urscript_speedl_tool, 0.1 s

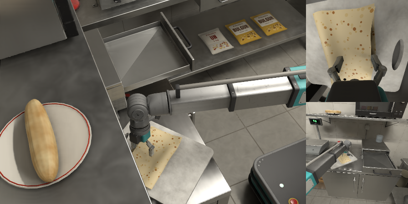R -117 1022 582, -1 96 -26, -84 13 53, 64. Camera 1055, -6 79 61, 100 8 0

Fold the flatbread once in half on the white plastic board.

speedl(in_tool([0.005, -0.039, 0.024, -0.30, -0.50, -0.05]), a=5)
rq_move(21)
